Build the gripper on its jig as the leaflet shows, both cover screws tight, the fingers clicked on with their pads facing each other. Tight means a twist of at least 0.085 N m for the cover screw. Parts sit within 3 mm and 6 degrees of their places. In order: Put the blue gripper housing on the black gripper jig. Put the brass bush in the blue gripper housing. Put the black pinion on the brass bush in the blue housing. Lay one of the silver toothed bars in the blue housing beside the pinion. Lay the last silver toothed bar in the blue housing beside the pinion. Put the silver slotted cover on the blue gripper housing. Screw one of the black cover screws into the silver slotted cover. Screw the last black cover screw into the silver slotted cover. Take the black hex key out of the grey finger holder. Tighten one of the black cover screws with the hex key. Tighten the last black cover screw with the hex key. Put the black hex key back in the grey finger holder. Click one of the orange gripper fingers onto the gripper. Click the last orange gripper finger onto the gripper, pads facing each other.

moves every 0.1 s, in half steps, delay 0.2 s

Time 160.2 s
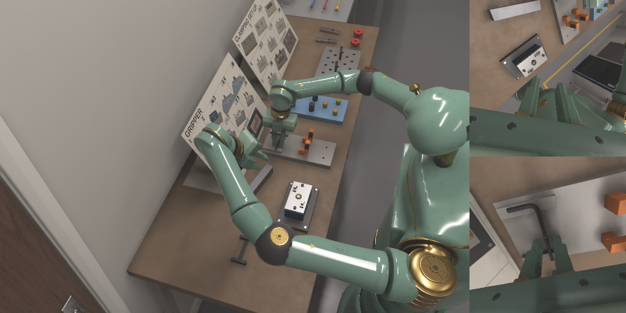C549 R525796520494599484595501467018e600741538 L510736451554578531568437539024e514707372

R501470499 L501498499500500500540
R501456501 L501498499500500500538
R503448503501500499500
R504440516507492499540
R508434540514482497540
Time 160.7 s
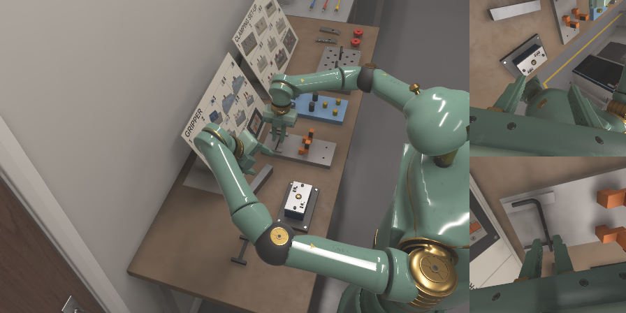C549 R525788520494599484594501467018e600737539 L510736451554578531568437539064e514707372

R512432564524470493540
R515436581533460493534
R515438592540452495500
R514440596544448499500
R512440598544448504500
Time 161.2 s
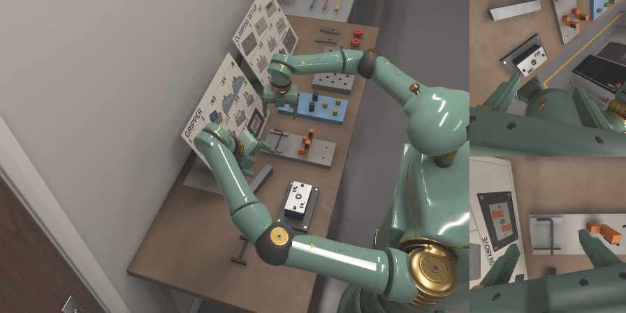C549 R528770538499600507600501497090e600722541 L509736451554578531568437539080e514707372

R511438596544448507500
R509438595542448512500
R507438592541450516500
R505442585537454517500
R504450569531460517500
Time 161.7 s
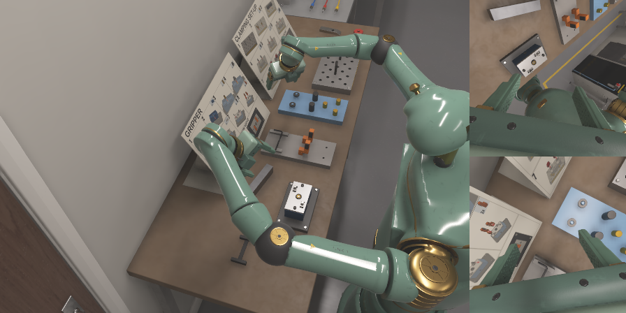C549 R530754563480589540590500544090e613715545 L510736451554578531568437539080e514707372

R503462551521470516500
R503474534514480511500
R501482521510488507500 L500500500
R501488513506492506500
R501492507
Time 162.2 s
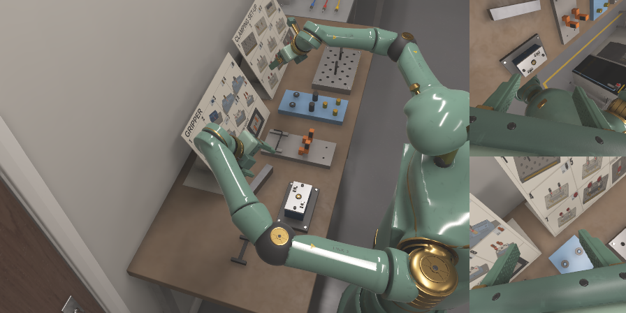C549 R531745576459578548575499566090e625716547 L510736451554578531568437539080e514707372

hold
R500498500
hold
hold
L503504503500500503500
L504526518501504510500
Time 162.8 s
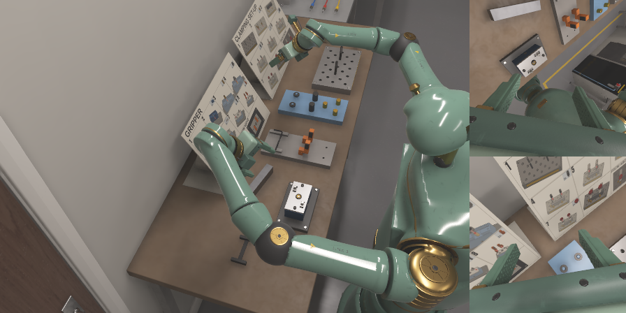C549 R531744577457577547574500567090e626716547 L509736451554578531568437539080e514707372

L511566548507514521500
L525604582513524535500e510554550
L545624613524534547500e515574564
L567622639536542554500e526586572
L592602653548544554500e536590574
